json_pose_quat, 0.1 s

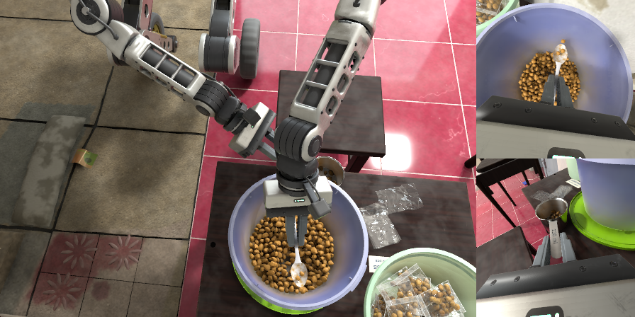R 464 309 407, 34 82 -47, 92 -38 0, 20. L 662 330 470, 55 10 -83, 17 -98 0, 7. Camera 833 256 1176, -42 -6 -91, -10 99 -2
{"right": {"position": [0.464, 0.309, 0.407], "rotation": [0.285, -0.712, -0.478, -0.428], "gripper": 0.020}, "left": {"position": [0.662, 0.330, 0.470], "rotation": [0.026, -0.953, -0.083, -0.290], "gripper": 0.007}}

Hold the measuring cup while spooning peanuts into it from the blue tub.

{"right": {"gripper": 0.010}, "left": {"position": [0.660, 0.329, 0.470], "rotation": [0.027, -0.954, -0.096, -0.282], "gripper": 0.000}}
